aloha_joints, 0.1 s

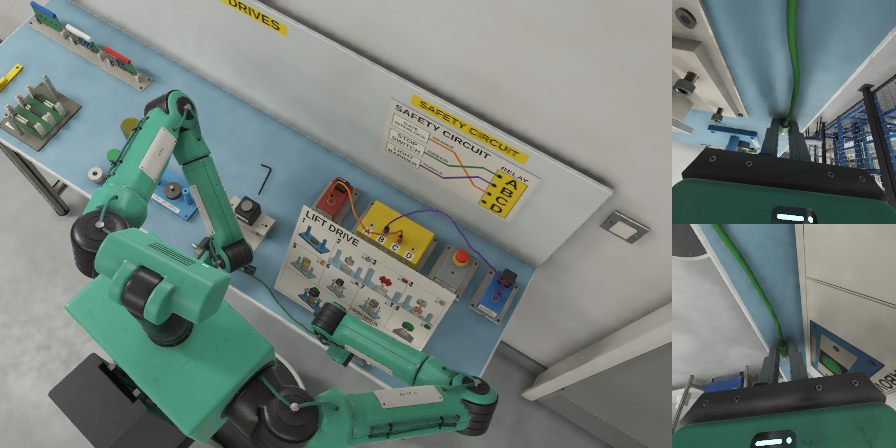R joints 65 39 -115 126 -135 100 2, 353 -239 18, 13 -47 -88, 99 14 7, 15. L joints 74 32 -133 126 -117 98 28, 273 283 16, -10 64 -76, -99 -16 -1, 14. Torso joints 773. Base. Camera 16 -362 1637, 32 24 -92, 67 -74 4
[1.283, 0.559, -2.315, 2.205, -2.046, 1.709, 0.486, 0.13, 1.142, 0.679, -2.012, 2.199, -2.354, 1.752, 0.030, 0.13, 0.773, 0.000, 0.000, 0.000]

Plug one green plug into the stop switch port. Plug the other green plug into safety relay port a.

[1.296, 0.566, -2.311, 2.223, -2.039, 1.718, 0.489, 0.00, 1.153, 0.685, -2.004, 2.217, -2.341, 1.765, 0.031, 0.00, 0.773, 0.000, 0.000, 0.000]
